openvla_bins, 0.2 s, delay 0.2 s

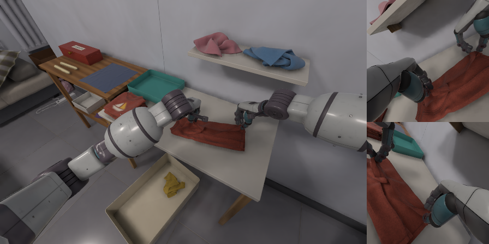R 288 9 763, 0 67 74, -22 -72 66, 15, tips 21 40 153, 30 76 155, 6 76 154. L 46 -12 743, 4 58 82, -33 78 -54, 0, tips 16 -53 151, 32 -61 153, 6 -68 156. Base. Head 12 48. Camera 1381, 0 -67 -74

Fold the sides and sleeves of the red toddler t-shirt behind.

128 128 128 128 128 128 32 128 128 128 128 128 128 128 128 128 129 119 128 131 129 126 0 128 128 128 128 128 128 128 128 128 128 128 128 128 128
